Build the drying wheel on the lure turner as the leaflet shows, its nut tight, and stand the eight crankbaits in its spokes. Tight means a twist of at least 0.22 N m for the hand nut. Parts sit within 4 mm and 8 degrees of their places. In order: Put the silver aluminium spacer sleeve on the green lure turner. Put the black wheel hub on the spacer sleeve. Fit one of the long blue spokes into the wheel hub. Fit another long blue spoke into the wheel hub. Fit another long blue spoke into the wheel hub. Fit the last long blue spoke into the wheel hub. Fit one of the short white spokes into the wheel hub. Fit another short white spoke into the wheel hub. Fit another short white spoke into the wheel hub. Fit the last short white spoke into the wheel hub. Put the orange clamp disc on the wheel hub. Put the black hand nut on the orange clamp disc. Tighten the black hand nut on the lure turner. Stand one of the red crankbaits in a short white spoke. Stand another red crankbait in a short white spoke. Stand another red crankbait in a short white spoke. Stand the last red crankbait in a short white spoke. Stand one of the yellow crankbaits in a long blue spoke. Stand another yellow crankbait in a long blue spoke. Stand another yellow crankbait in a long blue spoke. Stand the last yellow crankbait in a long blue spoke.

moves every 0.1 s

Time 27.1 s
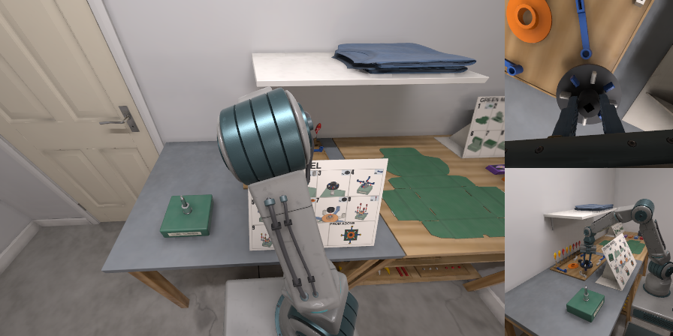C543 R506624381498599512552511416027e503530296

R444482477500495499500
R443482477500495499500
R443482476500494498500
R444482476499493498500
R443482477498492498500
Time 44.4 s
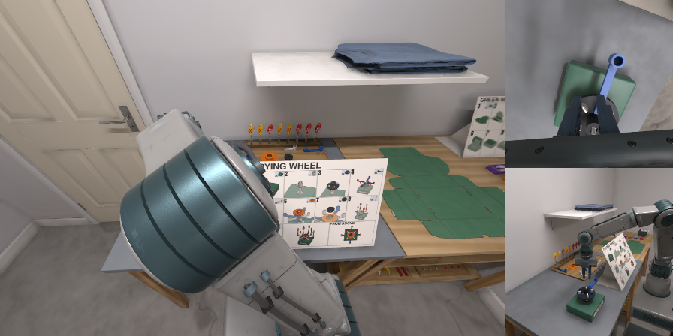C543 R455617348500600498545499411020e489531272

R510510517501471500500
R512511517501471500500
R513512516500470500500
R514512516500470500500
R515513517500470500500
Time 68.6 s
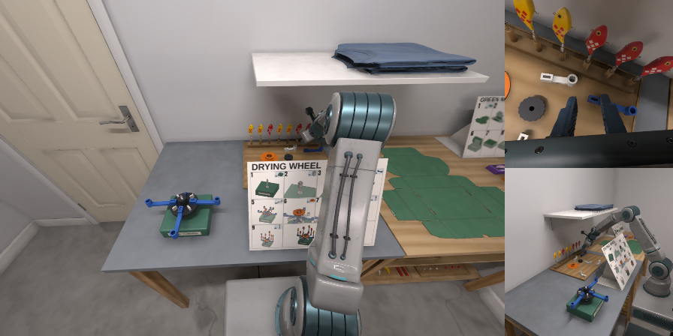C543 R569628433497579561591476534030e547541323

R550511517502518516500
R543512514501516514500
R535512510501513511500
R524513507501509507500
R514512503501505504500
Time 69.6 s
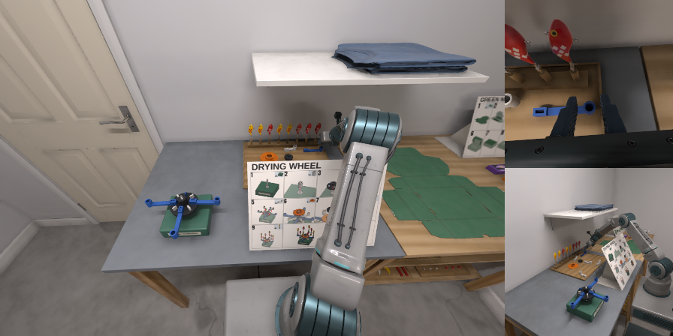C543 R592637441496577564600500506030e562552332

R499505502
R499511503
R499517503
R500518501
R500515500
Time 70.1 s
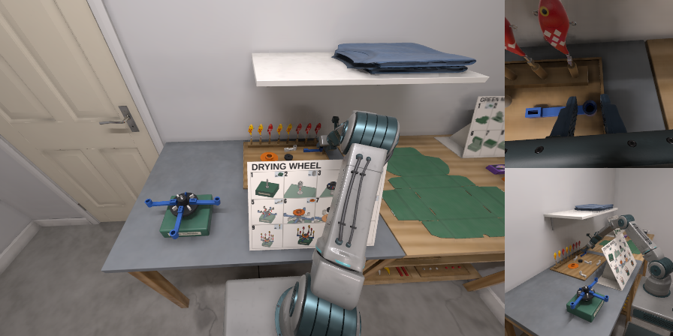C543 R591644442496577564600500506030e563555334

R500510500
R500505500
hold
hold
R500500500500499500480
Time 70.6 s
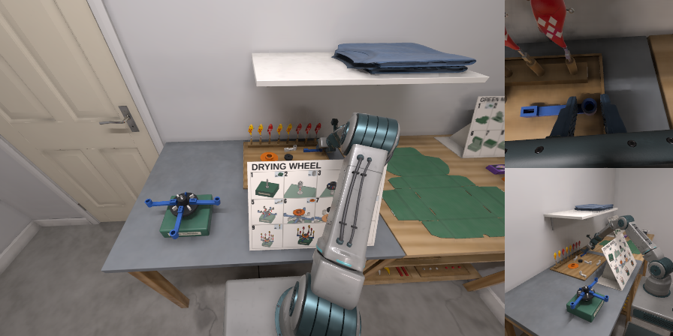C543 R591646442496577564600500506028e564557334

hold
R500500500500500500500
hold
R500499500
R500494500
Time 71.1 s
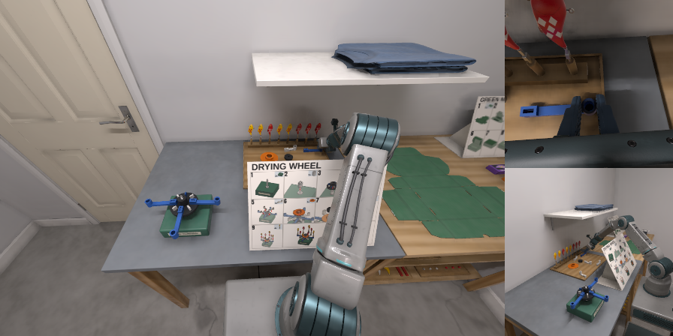C543 R591646442496577564600500507019e564557334

R500488500
R500484500
R500483500
R500489500
R500495500
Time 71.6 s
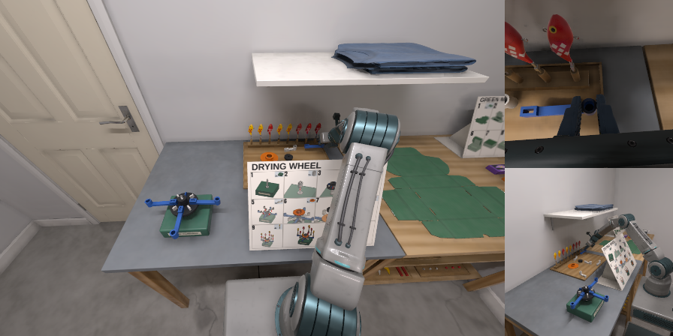C543 R591639442496577564600500507019e562554333

hold
hold
R496495498499499500500
R490490495499497499500e490492497
R479487489498494498500
R467487483496491498500
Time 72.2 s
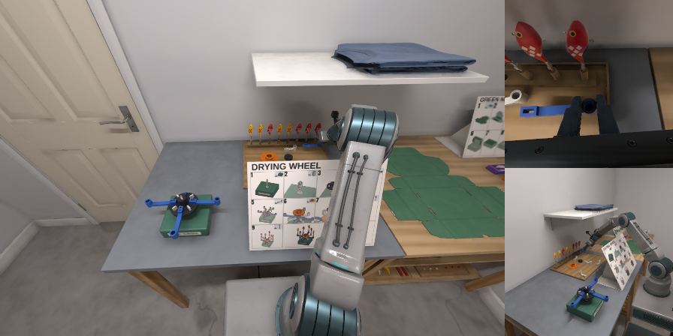C543 R588636440494577563599499510019e559550331

R456488478495488498500
R448489474494485497500
R444491472494484497500
R443491472494484498500
R443492472495483498500
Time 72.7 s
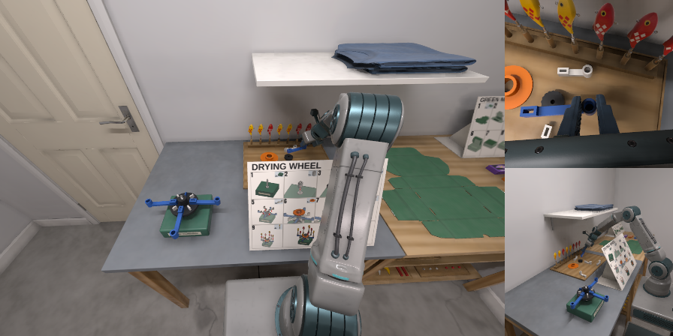C543 R560630426483584552593496537019e548539321

R442492472496483499500
R442492472496483499500
R442492471496483500500
R442492472497483500500
R442492472497483501500
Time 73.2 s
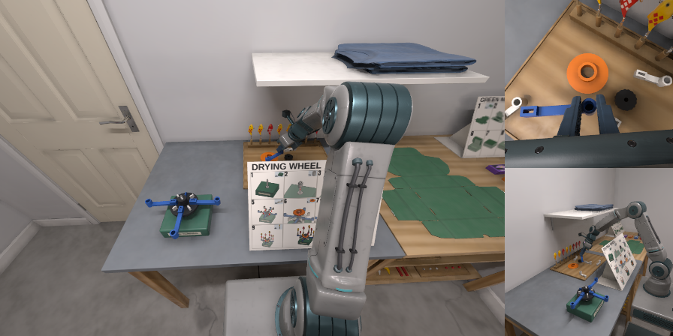C543 R531626412471587540578498562019e540532312

R442491472498483501500
R443491472498483501500
R443491472499483502500e487494489
R442491473499483503500
R442491472499483503500
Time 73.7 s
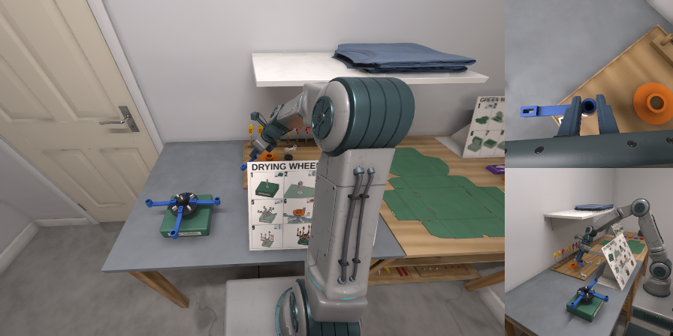C543 R497621396457587525552501585019e533528305

R443491472500483504500
R442491473501483504500
R442491473501483505500
R442492472501483505500
R444492473502484506500
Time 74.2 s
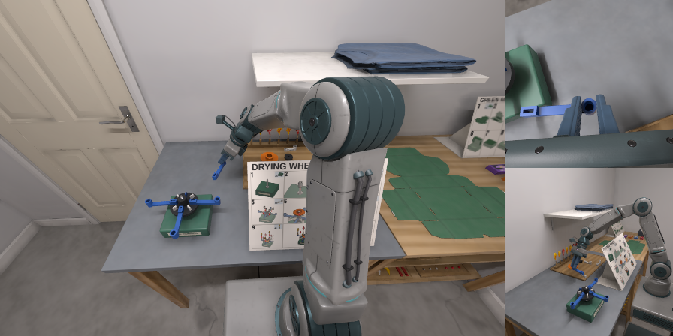C543 R466617381445583510523503597019e529528303

R446494475502485506500
R451497477502486506500
R459501481502488505500
R468504485502491504500
R480508491501494503500
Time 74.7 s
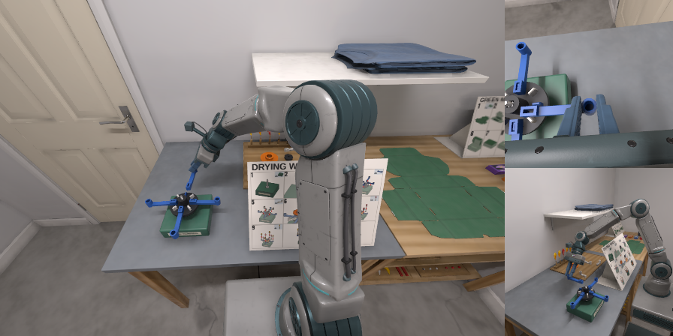C543 R441616370437577499499500600019e524530307

R490509495501497502500
R497506498
hold
hold
hold
R499501500500501501500
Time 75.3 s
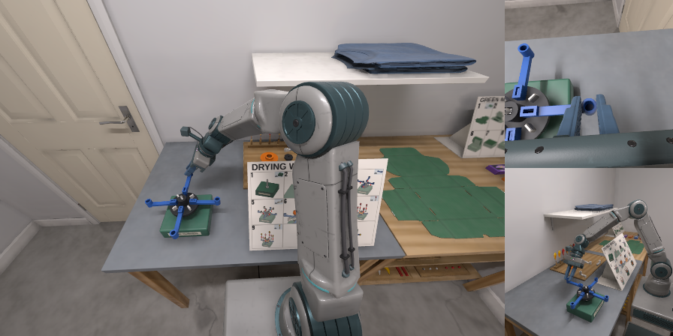C543 R439618369435576498496499600019e524531309

R498502499
R499504499
R499504500
R500504500
R500505500
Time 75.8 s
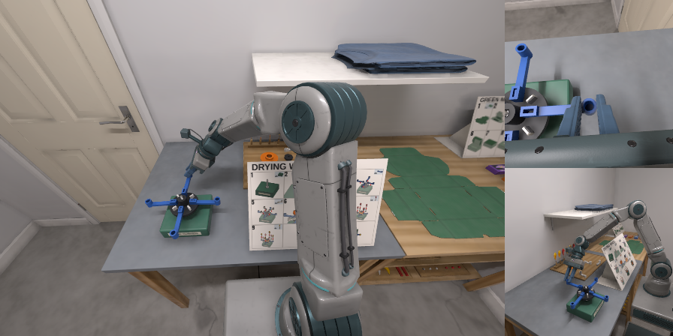C543 R438620369435576499497499600019e524531310

R500506500
R500507500
R500507500
R500506500
hold
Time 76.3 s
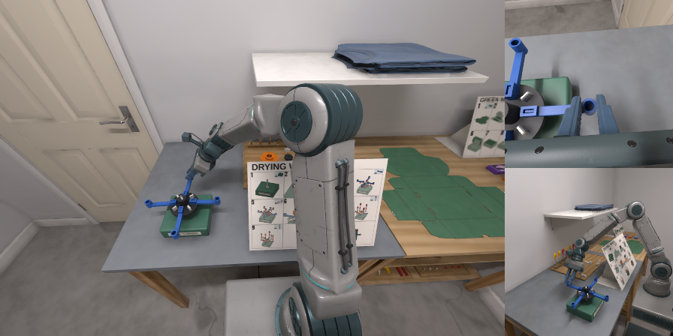C543 R438624369435576499497499600019e524532312

R500501500
R500501500501501500500
hold
hold
R500501500501500500514
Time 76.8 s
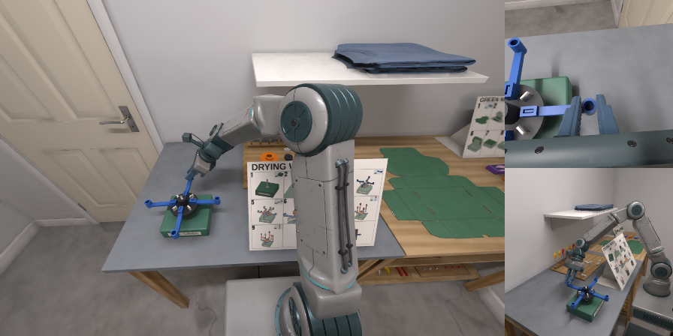C543 R438624369435576499498499600019e524532312

R500501500501500500509
hold
hold
R500498500
R500492500
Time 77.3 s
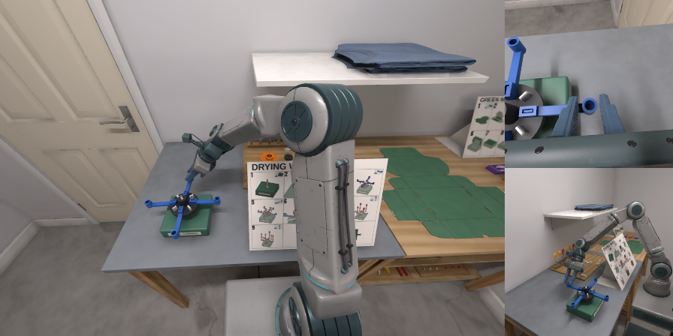C543 R438624369435576500498499600028e524532312

R500484500
R501477500
R502474501499501500500
R506480503497505498500
R511489506494509496500
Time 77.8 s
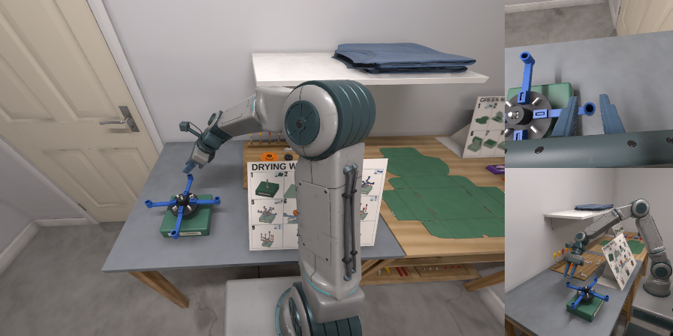C543 R439613369436577500501501600028e524529306

R518496509491514493500
R525502511489518491500
R530506512488522490500
R533509513488524490500
R534511513489526490500
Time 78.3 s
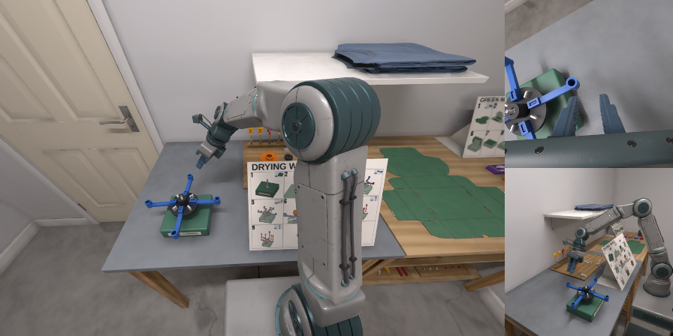C543 R453615375449586504537517591028e523528303

R534512512490526490500
R534512511491527490500
R534513510492528490497
R533513509493528490507
R533513509494528490500
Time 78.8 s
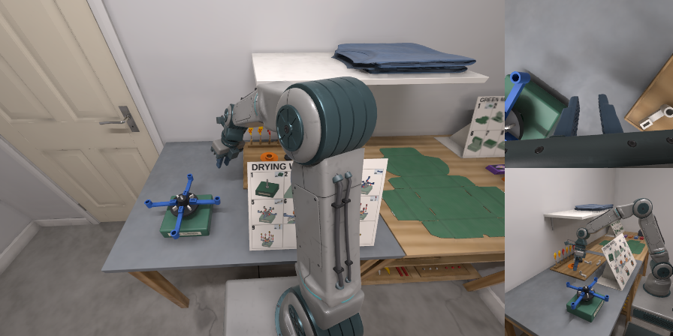C543 R469621380467594510576520562025e521528302

R533514508496529491500
R532514507497529492500
R531513505499529492500
R530514505500529493500
R528515504501528494500
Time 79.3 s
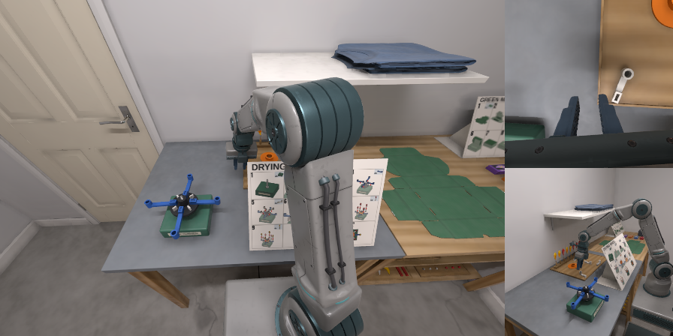C543 R488629384491598516599507507025e517528302

R526516503502526494500e486503500
R520517502502521495500
R514518500502517497500
R510517500502511498500
R505514500501505499500
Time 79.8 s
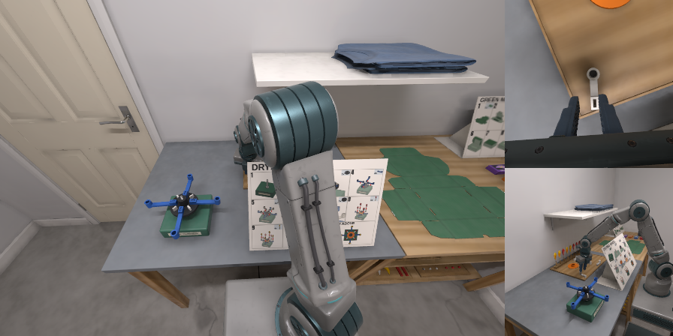C543 R498638385505598520596501472025e511530303

R502508500500502499500
hold
hold
hold
hold
R501501499
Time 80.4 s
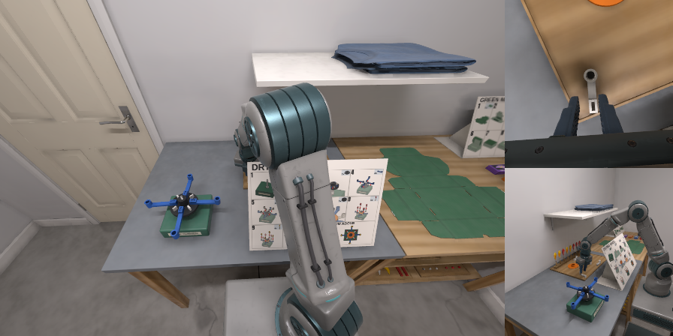C543 R499640385506598520595500470025e510531304

R503503498
R503507498
R503511498
R501515499
R501518500
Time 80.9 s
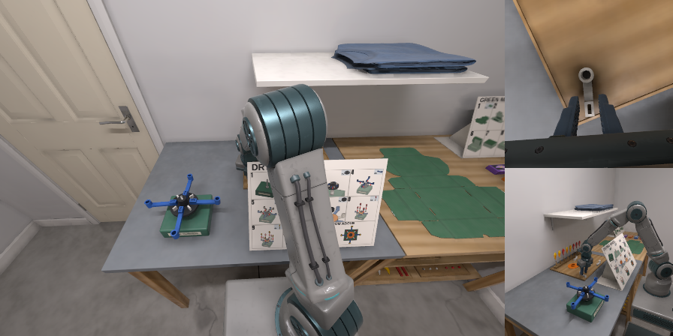C543 R500646384506598520595500470025e509532306

R500516500
R500510500
R500504500
R500502500
hold
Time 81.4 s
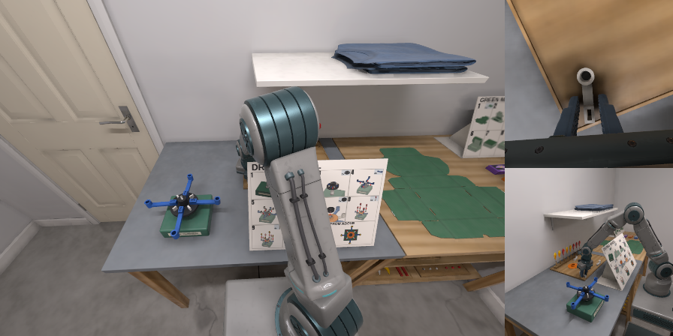C543 R500650384506598520595500470025e508534308

R500500500500500500482
hold
hold
hold
R500497500
R500491500
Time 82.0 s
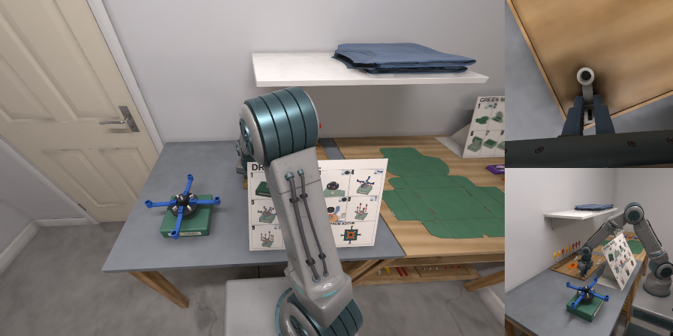C543 R500649384507598520595500470013e508534308

R500486500
R500483500
R500485500
hold
hold
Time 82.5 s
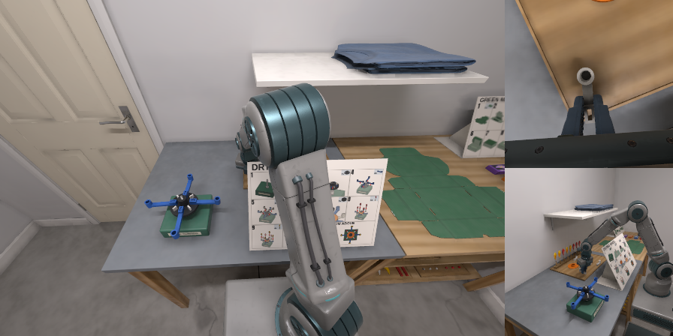C543 R500643384506598520595500470013e510531305

hold
R498493499500499500500
R493486498500497500500
R482480495499494500500
R471477491499490500500
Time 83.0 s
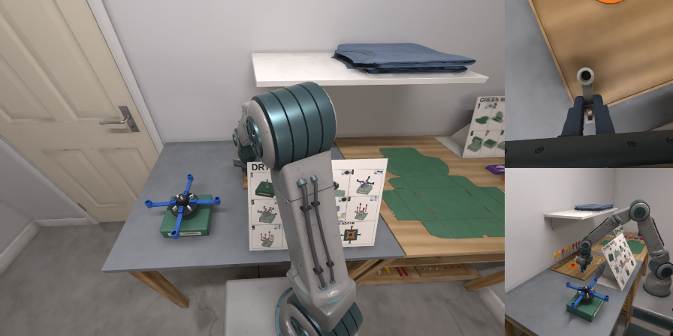C543 R496638383506598519597500474013e511530302

R459474486499485500500
R451473482498481500500
R447474478498479500500
R446476476499478500500
R447478473499477501500
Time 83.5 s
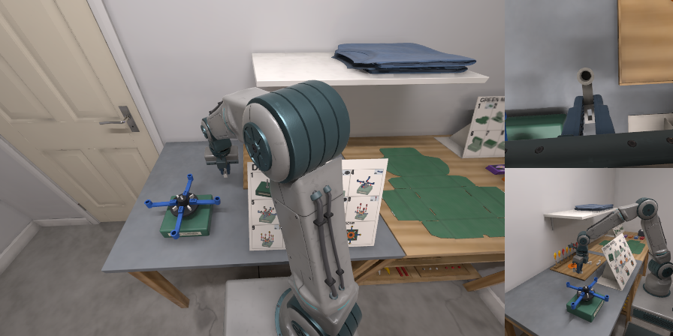C543 R470624373499598518600499509013e510527294

R447479471499476501500
R447482469500475501500
R448485466501474501500
R453491467501475501500
R459497469501477501500
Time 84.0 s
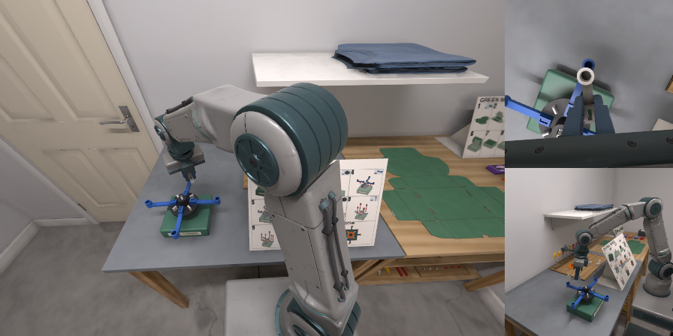C543 R443615357490598516585500553013e508527290

R467505474501481501500
R476512481501485501500
R487514489500491501500
R495513495500496500500
R499507498
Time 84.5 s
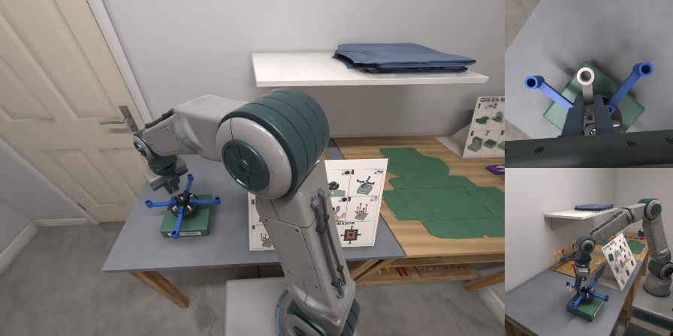C543 R432620348486598514570500571013e504528290

hold
hold
R502503501500499500500
R503506502499498499500
R503507501
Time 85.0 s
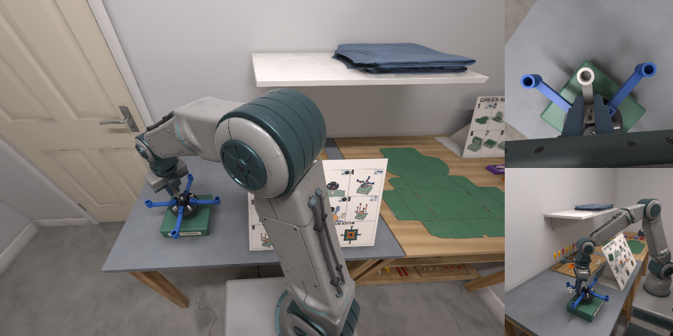C543 R432622348486598514569500573013e503528291

R501505500
R500504500
R500504500
R500506500
R500506500
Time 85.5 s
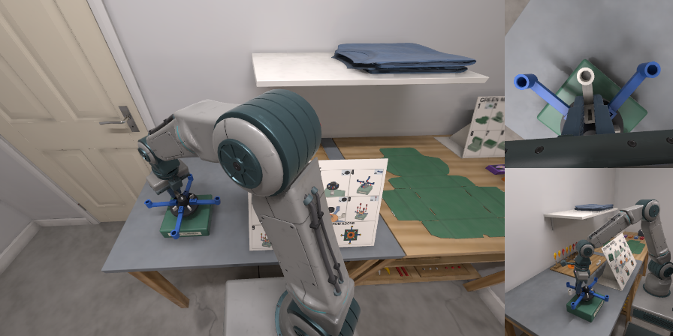C543 R432625348486598513569500573013e503529292

R500507500
R501506500
R501504500
hold
hold
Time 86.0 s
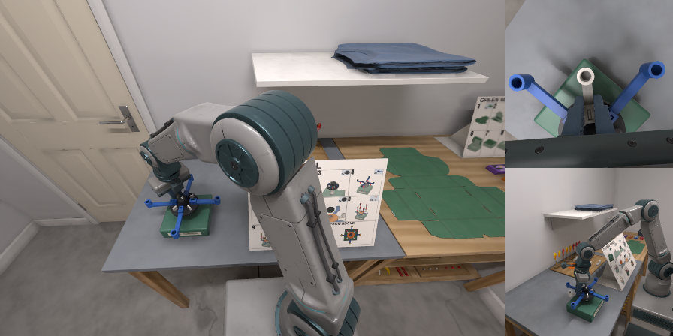C543 R432628348486598513569500573013e502529293

R500500500500499500514
R500500500500499500507
R500500500500500500500
hold
R500499500
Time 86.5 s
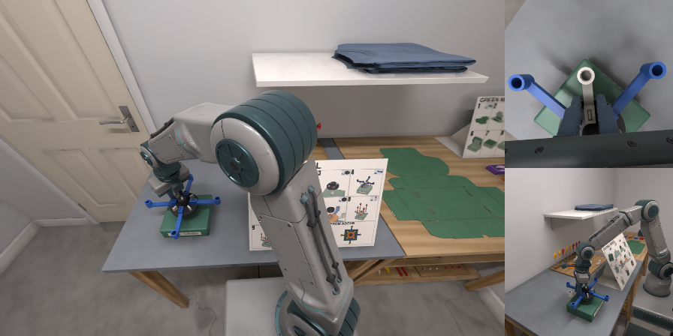C543 R432628348486598513568500573020e502529293

R500492500
R501484500
R501476500
R502472502
R508478506500499499500
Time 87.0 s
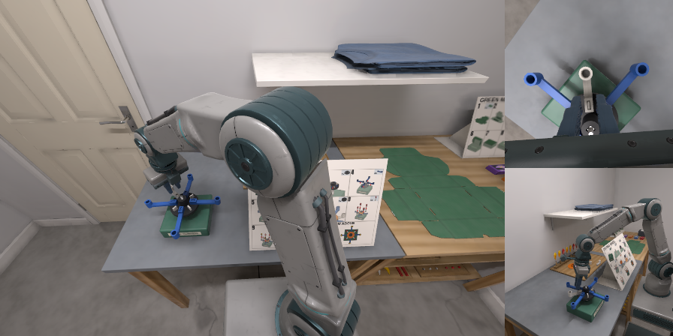C543 R433618348486598513568500573020e505528290

R515487512499497499500
R526498520499496498500
R535508526499495498500
R543517530498494498500
R549522532499494498514e508502512
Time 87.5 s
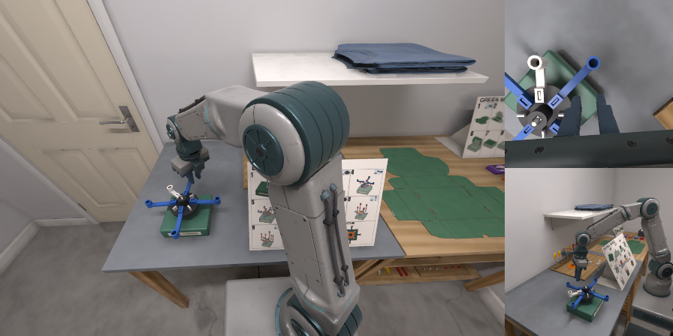C543 R451620361488599510561500579020e510527294

R552525531499495498500
R552525528499495498500
R553525528499495498500
R554524527500496499500
R555523526500496499500
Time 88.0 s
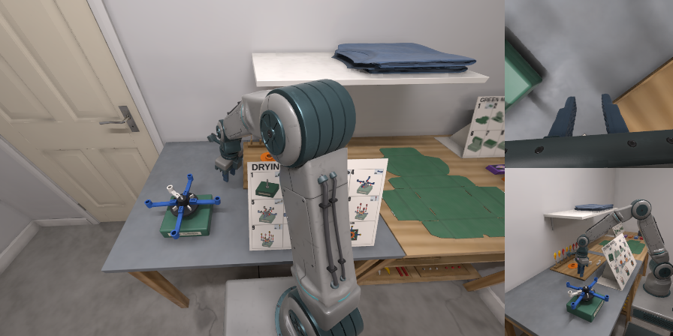C543 R476632374490599507554500584034e516529302

R556521525500496498500
R557520524499497498500
R558517523499498498500
R560512522500498498500
R561508521500499498500
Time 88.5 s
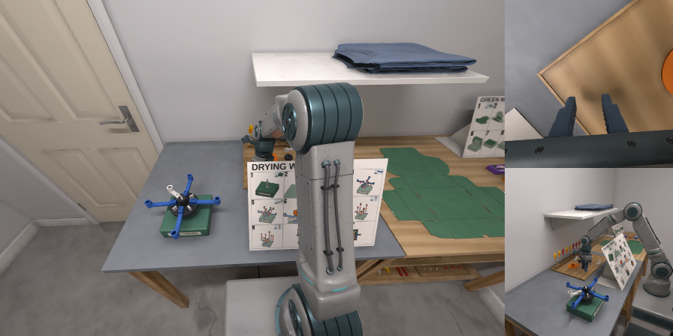C543 R511642388492600506549499587034e525533313

R562503520499499498500
R561499519498500497500
R557493516498500497500
R551489514498501497500e511505508
R542488511498501496500
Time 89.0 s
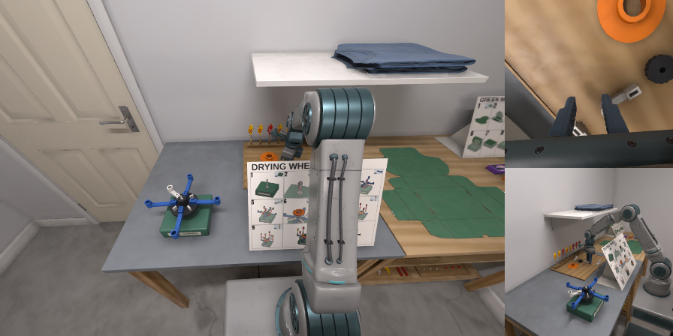C543 R541639397497600502550500587034e534537320

R532490508498501497500
R521497505499501498500
R512503503
R504504501500500499500
hold
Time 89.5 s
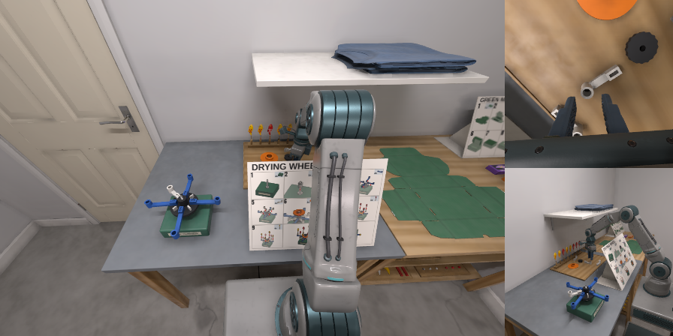C543 R549639399499600500550500586034e537539322

hold
R500500500
hold
R499503500
R496509501
R496515501
R497518501
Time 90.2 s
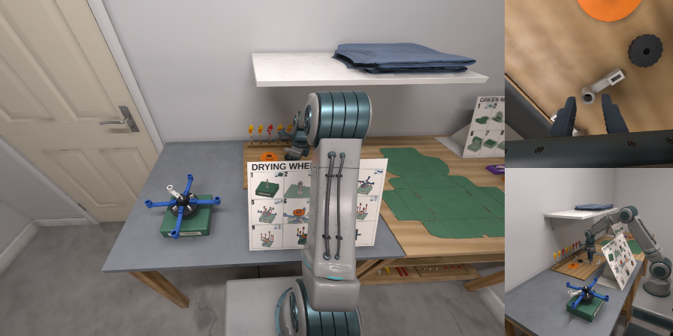C543 R548643399500600500550500586034e537540324

R499517500
R500513500
R500508499
hold
R500500500
